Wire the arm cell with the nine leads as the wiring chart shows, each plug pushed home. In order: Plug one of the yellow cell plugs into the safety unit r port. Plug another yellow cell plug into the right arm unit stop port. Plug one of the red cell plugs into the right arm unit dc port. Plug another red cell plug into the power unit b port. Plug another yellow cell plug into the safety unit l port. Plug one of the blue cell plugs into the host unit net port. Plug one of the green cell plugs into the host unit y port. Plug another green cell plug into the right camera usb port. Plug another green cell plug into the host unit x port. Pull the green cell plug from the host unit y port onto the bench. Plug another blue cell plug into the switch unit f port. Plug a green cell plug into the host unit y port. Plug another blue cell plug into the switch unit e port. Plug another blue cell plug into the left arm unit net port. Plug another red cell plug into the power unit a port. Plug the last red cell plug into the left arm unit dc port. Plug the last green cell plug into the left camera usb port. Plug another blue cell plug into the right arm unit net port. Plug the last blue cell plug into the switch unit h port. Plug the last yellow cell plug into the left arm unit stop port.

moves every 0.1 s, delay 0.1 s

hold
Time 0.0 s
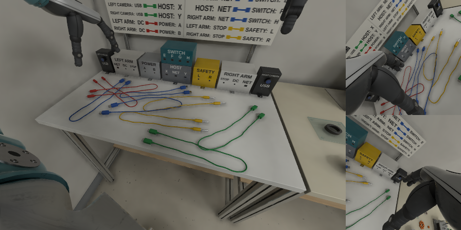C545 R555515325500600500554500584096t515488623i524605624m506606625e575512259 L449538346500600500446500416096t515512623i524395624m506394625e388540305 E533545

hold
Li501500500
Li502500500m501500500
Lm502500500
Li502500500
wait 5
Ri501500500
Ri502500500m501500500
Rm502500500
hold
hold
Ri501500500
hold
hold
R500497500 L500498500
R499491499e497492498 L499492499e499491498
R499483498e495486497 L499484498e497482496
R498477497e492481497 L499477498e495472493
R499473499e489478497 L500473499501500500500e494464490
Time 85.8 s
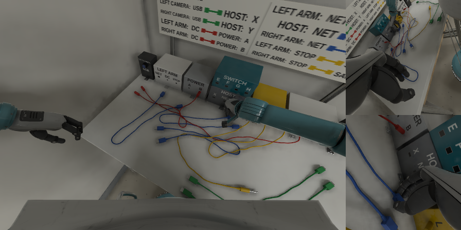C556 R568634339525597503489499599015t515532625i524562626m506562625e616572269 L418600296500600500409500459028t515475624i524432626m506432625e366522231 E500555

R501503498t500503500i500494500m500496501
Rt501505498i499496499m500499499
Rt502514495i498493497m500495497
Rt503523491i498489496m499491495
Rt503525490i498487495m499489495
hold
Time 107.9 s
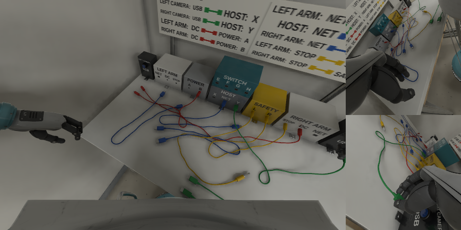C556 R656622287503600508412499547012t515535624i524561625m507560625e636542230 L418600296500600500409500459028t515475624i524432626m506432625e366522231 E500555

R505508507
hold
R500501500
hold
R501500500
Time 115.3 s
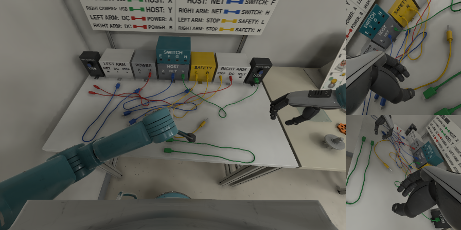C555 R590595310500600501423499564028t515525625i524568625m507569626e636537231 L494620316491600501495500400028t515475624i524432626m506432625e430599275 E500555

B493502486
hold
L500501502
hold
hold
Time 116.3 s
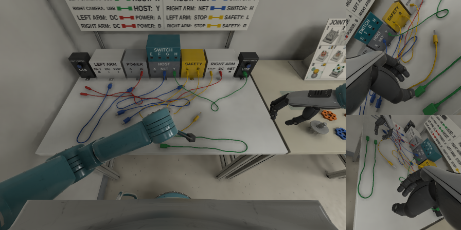C556 R590595310500600500423500564028t515525625i524568625m507569626e636537231 L493622316491600500495500400028t515475624i524432626m506432625e430599274 E500555

L499524499t500499500i500501500m501500500
L500518500t500493499i499504499m500504499
L500513499t500501501i500501501m500501501
Lt500498500i500504500m500504500
L500503499t500498501i500504501m500504501
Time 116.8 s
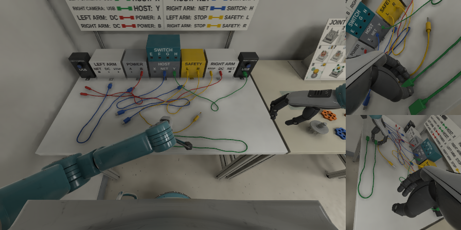C556 R590595310500600500423500564028t515525625i524568625m507569626e636537231 L493634316491600501496500400019t515470624i523437625m506435625e427602269 E500555

Lt500496500i500505500m500505500
L500503499i500506499m500505500
Lt500499500i500503499m500501500
Lt501490497i499507498m500505498
Lt502480494i498510497m499509496
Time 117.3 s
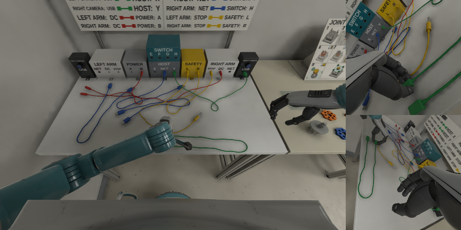C556 R590595310500600500423500564028t515525625i524568625m507569626e636537231 L493634316491600501496501400014t515469625i524440626m507440626e427602269 E500555

Lt503474490i498514495m499512494
hold
hold
hold
L500493499
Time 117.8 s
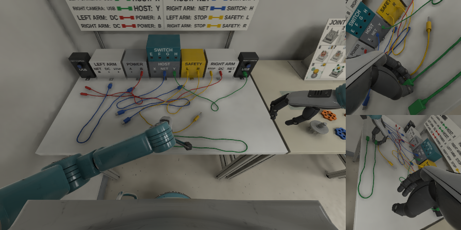C556 R590595310500600500423500564028t515525625i524568625m507569626e636537231 L493634316491600501496501400011t515467624i524441626m507441625e427602269 E500555

L500484499499502500500
L500477500500510500500e492491511
L500475500500520500500e483487514
L498475500500527500500e476484513
L496477500500530500500e472482511
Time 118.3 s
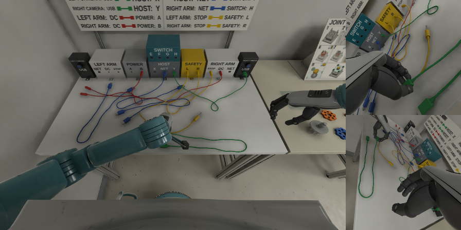C556 R590595310500600500423500564028t515525625i524568625m507569626e636537231 L493624315492600502476500403011t515467624i525441626m507441625e421597274 E500555

L495479500500532500500
L494481500499532500500
L493482500499532500500
L491484500500532500500
L489485500500532499500
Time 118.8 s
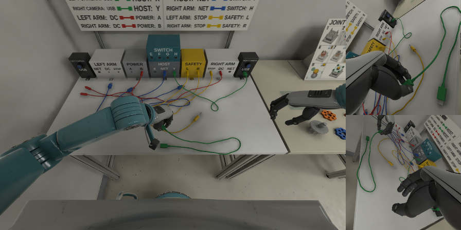C556 R590595310500600500423500564028t515525625i524568625m507569626e636537231 L490614315493600507426500433011t515467624i525441626m507441625e406586278 E500555

L486486501499532499500
L483487501499532500500
L480489502499531500500
L479491505500527500500
L479494508500522499500
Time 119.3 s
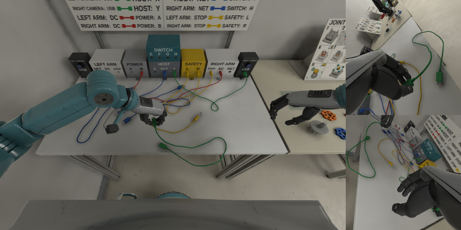C556 R590595310500600500423500564028t515525625i524568625m507569626e636537231 L482608315498600509402500480011t515467624i525441626m507441625e396576280 E500555

L485499512499513500500
L491503515
L497503510
hold
hold
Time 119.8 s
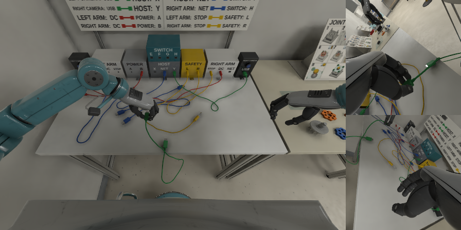C556 R590595310500600500423500564028t515525625i524568625m507569626e636537231 L476607321500600508400500500011t515467624i525441626m507441625e394573280 E500555

hold
L500500500
B505500500
B516500500
B530500500
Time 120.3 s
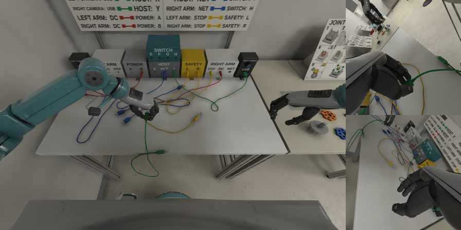C555 R590595310500600500423500564028t515525625i524568625m507569626e636537231 L476607321500600509400500500011t515467624i525441626m507441625e394573281 E500555

B543500501
B552500501
B558500500
B560499500
B558499501
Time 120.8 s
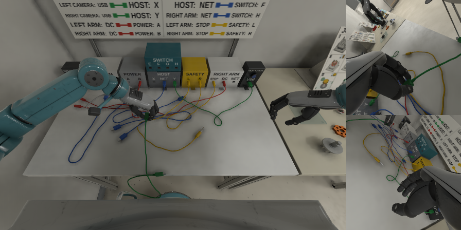C556 R590595310500600500423500564028t515525625i524568625m507569626e636537234 L476607321500600509400500500011t515467624i525441626m507441625e394573284 E500555

B552500501
B544500500
B533500500
B519500500
B506500500
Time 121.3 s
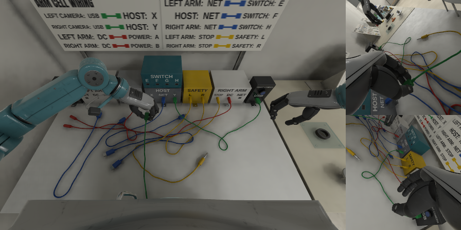C556 R590595310500600500423500564028t515525625i524568625m507569626e636537231 L476607321500600508400500500011t515467624i525441626m507441625e394573280 E500555

hold
hold
hold
hold
hold
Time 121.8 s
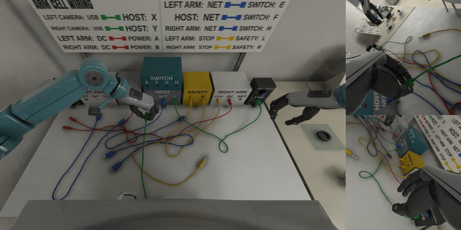C556 R590595310500600500423500564028t515525625i524568625m507569626e636537231 L476607321500600508400500500011t515467624i525441626m507441625e394573280 E500555

hold
L500504507
L500509516
L500514523
L499517527
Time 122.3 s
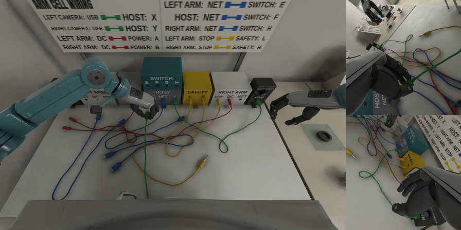C556 R590595310500600500423500564028t515525625i524568625m507569626e636537231 L476610325500600508400500500011t515467624i525441626m507441625e397574282 E500555

L499520532501500500500
L499522535
L499521533
L499518529
L500514523
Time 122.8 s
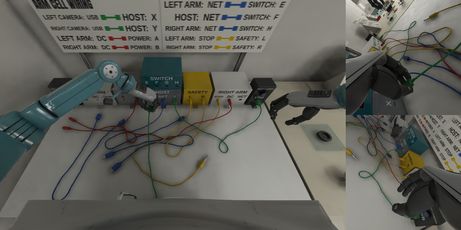C556 R590595310500600500423500564028t515525625i524568625m507569626e636537231 L475619341500600508400500500011t515467624i525441626m507441625e405576287 E500555

L500510517501500500500
L500505509
hold
hold
hold
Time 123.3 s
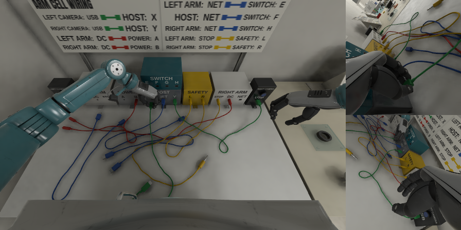C556 R590595310500600500423500564028t515525625i524568625m507569626e636537231 L475624348500600509400500500011t515467624i525441626m507441625e410576289 E500555

hold
hold
hold
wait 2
L499500504500499500500
L499500507500498500500
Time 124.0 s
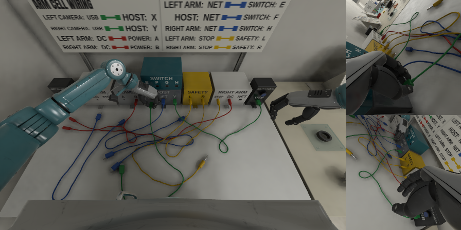C556 R590595310500600500423500564028t515525625i524568625m507569626e636537231 L475624348500600509400500500011t515467624i525441626m507441625e410576290 E500555

L500500508
L501500507
L501500506
L500500506
L499500505
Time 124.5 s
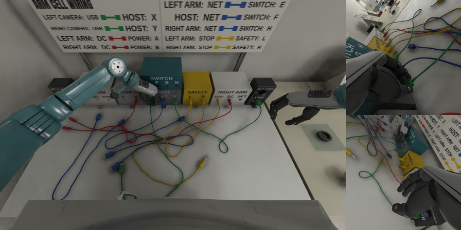C556 R590595310500600500423500564028t515525625i524568625m507569626e636537231 L475624352500600509400500499011t516467624i525441626m507440625e413575291 E500555

hold
hold
L499499504
L499499506
hold
hold
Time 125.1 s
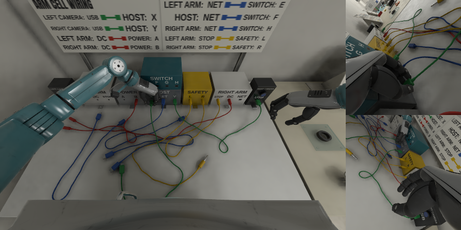C556 R590595310500600500423500564028t515525625i524568625m507569626e636537231 L475624353500600509400500499011t516467624i525441626m507440625e414575292 E500555

hold
L498499506t502469486i496518493m499515493
L498499509t502467485i495519492m499516492
L497499510501500500500m498516492
L497499511
hold
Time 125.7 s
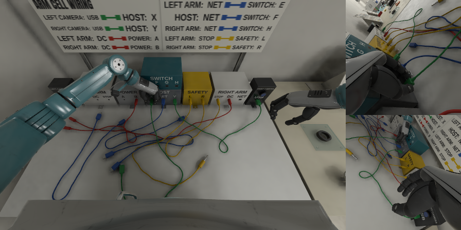C555 R590595310500600500423500564028t515525625i524568625m507569626e636537231 L475624354500600508400500499011t517466624i523440626m508440625e415574293 E500555

L497499508502500500500
hold
hold
R492502504500501500500 L498499501
R483505507 L498500496
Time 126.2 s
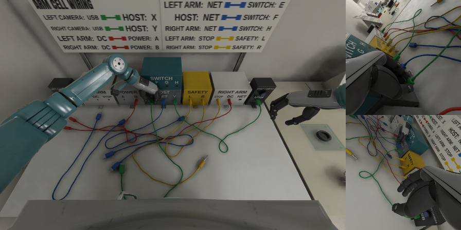C555 R590595310500600500423500564028t515525625i524568625m507569626e636537231 L475624355500600508400500501011t517466624i523440626m506440625e416574294 E500555

R474507510500502500500 L499500496t503467484
R469508510500503499500 Lt503475490i499515495m500513494
R465508511501505499500 L499499499t502491497i500505498m500505498
R462509512501506500500 L499498499t501500500i500499500m500499500
R459510512501506500500 L498489496t501501500i499498500
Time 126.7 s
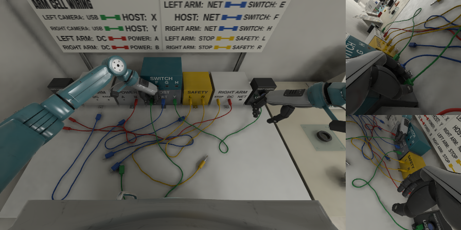C556 R575599316501600501428500569028t515525625i524568625m507569626e634542244 L475624353500600510400500500012t515467624i523440626m506439626e414575292 E500555

R458510512501506500500 L494478491500499500500t501502500i499498500m500499500
R459510513501506499500 L484470483500497500500t500503500i499498500m500498500
R459510513501507499500 L474471477499494500500t500507500i501494500m500493500e462490484
R459510513501507500500e479515539 L462476472498490500500t499506500i501494499
R460510513501507500500e476515538 L453480470497486499500i502496499
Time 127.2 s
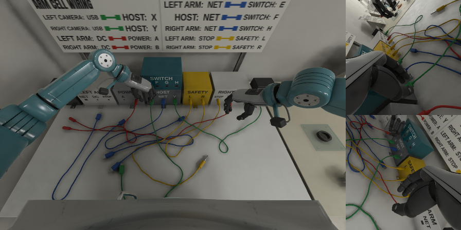C556 R555604322502600501435500576028t515525625i524568625m507569626e629549261 L469613347499600510400500495019t516470624i522436626m506436626e403572288 E500555

R460510513501507499500e472516538 L449483468497483499500
R459511512500507499500 L448486468496482499500
R459511512501507499500 L447486468496481499500
R460512512501506500500 L447486468497481499500
R461513512501506500500 L447486468497482499500
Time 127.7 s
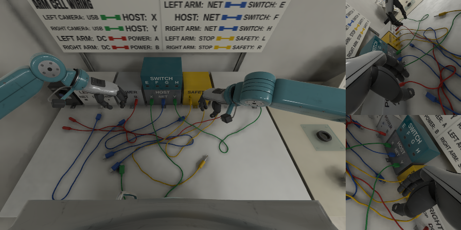C556 R533610329503600502446501584028t515525625i524568625m507569626e613558281 L442604330499600505406500465027t515474624i524432625m506432626e377564265 E500555

R462514512501506499500 L448486469497483499500
R465514511501504499500 L453487471498485499500
R470514510500503500500e470510514 L459488475498489499500
R478512508500503500500e476506510 L468491481498492499500
R484509506 L477494486499495499500
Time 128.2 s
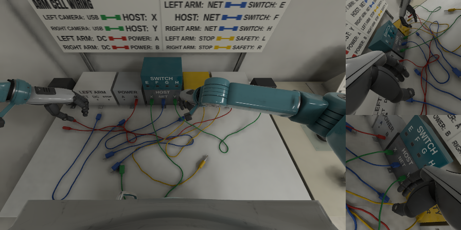C556 R514617335505600502453501588028t515525625i524568625m507569626e594566292 L416597315500600501420500440028t515474624i524432625m506432626e365538238 E500555

R491505502 L487497492500498500500
hold
hold
hold
R495506497501499500500t500502500m500499500
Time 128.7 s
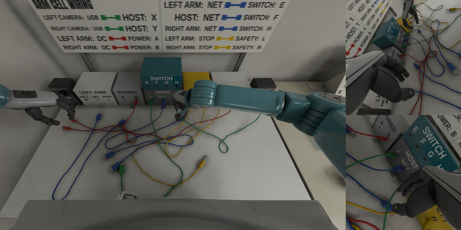C556 R509620337505600502455500589028t515525625i524568625m507569626e589567294 L410595311500600500423500436028t515474624i524432625m506432626e365530233 E500555

R490513494t501507499i499497500m500496499
R487518493500498500500t500502500i500498500m500497500
R488521493500498500500t500505499i500498500m500498499
R493522496t500499500i500499500m500500501
R498521499m499500500
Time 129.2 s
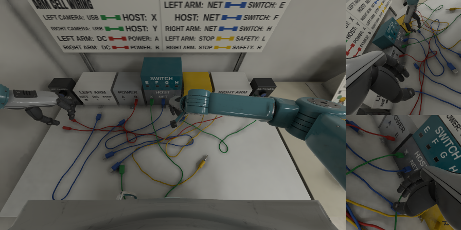C556 R505627334505600503453500588022t515529624i524566625m507566625e585572293 L410595311500600500423500436028t515474624i524432625m506432626e365530233 E500555

R505514503m500500501
R511506505
R515502507t500499500m500499500
R514502507
R510505505500500500500e507497500
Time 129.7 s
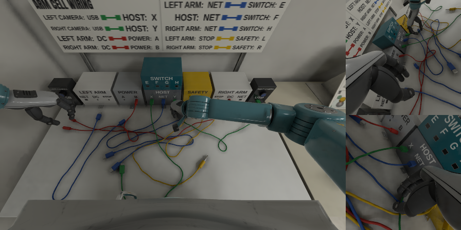C556 R507633335504600503452500588023t515529624i524566625m507567626e587574292 L410595311500600500423500436028t515474624i524432625m506432626e365530233 E500555

R506508504t500502500i500497500m500496499
R504508502t500504500i500495500m500494500
Rt500504500
Rt500504500i500495500m499494500
Rt500504500i500495500m499499499
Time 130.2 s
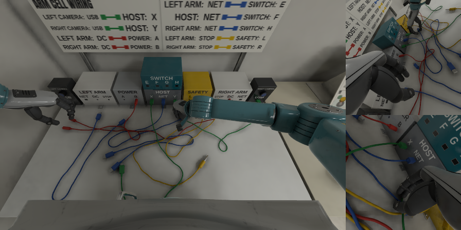C556 R509634337504600504451498587017t515531624i524562625m508564626e588573291 L410595311500600500423500436028t515474624i524432625m506432626e365530233 E500555

Rt500504500i500495500
Rt500504500i500495500
Rt500499500i500495500
R503503501i500494500m499499500
Ri500494500
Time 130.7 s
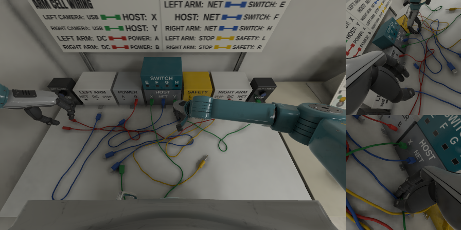C556 R509634337504600504451499587010t516535625i524555626m507565625e588573291 L410595311500600500423500436028t515474624i524432625m506432626e365530233 E500555

Ri500494499
Rt500506498i499497498m499497499
Rt501515495i498494497m499493497
Rt501514496i498496498m499493498
Rt500507498i500500499m499496499
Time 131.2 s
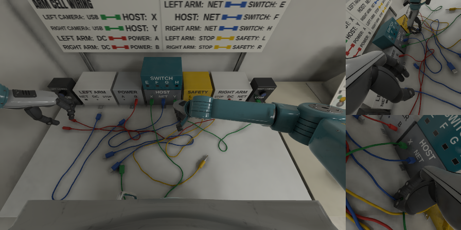C556 R509634337504600504451499587006t515535624i523547625m507564625e588573291 L410595311500600500423500436028t515474624i524432625m506432626e365530233 E500555

Rt500506499
hold
hold
Rt500507498
Ri500499499m499496499
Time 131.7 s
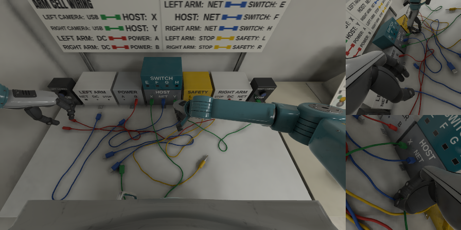C556 R509634337504600504451499587005t515535624i523547625m507563625e588573291 L410595311500600500423500436028t515474624i524432625m506432626e365530233 E500555

hold
hold
hold
hold
hold
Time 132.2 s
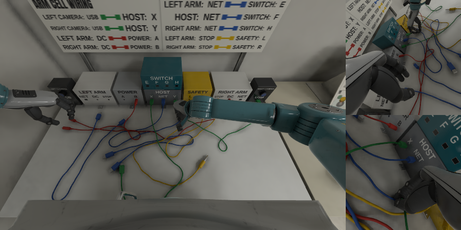C556 R510634337504600504451499587004t515535624i523547625m506561624e588573291 L410595311500600500423500436028t515474624i524432625m506432626e365530233 E500555

hold
R495501497
R489500494
R485500491
R484500490
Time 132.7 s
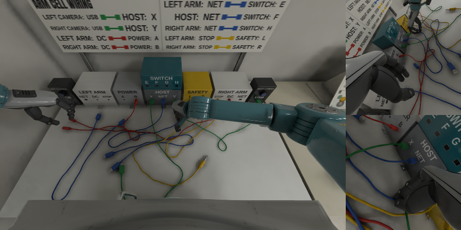C556 R507634336504600503452499588003t514536624i523546624m506561624e587574292 L410595311500600500423500436028t515474624i524432625m506432626e365530232 E500555

R484500490
R484500491
R484501492
R485501492
R491501495t502503499i501505501m500501500
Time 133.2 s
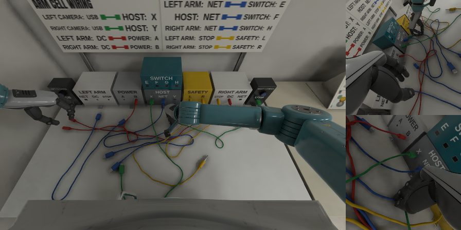C556 R499634331504600503452499588002t514536624i523546624m506560624e580577292 L410595311500600500423500436028t515474624i524432625m506432626e365530232 E500555

Rt501496500i502514503m500504501
R500501500t501491500i502520501m500507501
Rt501490500i501521500m500507501
Rt501491501i501516499
Rt500497500i500513498
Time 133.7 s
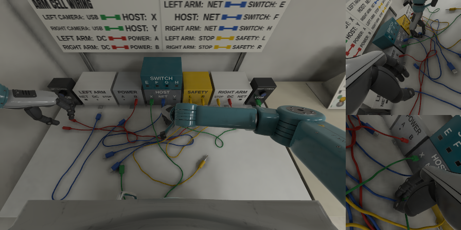C556 R497634329504600503452499588019t515529624i524559625m506566625e578577293 L410595311500600500423500436028t515474624i524432625m506432626e365530233 E500555

Ri499508499
R500500500t500499500i499503500
R500495500t500499501i500498501
R500488500t500500501i500503501
R500478501t500506499i500501500m500497499e502487506
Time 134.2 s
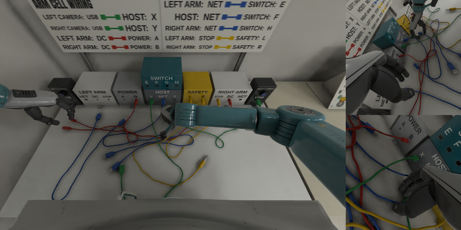C556 R497633329504600503452500588029t515526624i524570625m506568625e579577293 L410595311500600500423500436028t515474624i524432625m506432626e365530232 E500555

R500472501t500499500i500498501m500501500e502484508
R500471501t500498500 L500500500
R500477499
R499486500i500498500
hold
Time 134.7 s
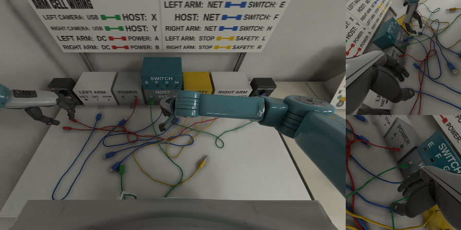C556 R497621330504600503452499588028t515526624i524569626m506568625e579571296 L410595311500600500423500436028t515474624i524432625m506432626e365530233 E500555

hold
hold
R502500507500495500500
R504500514500488500500
R505500518500482499500
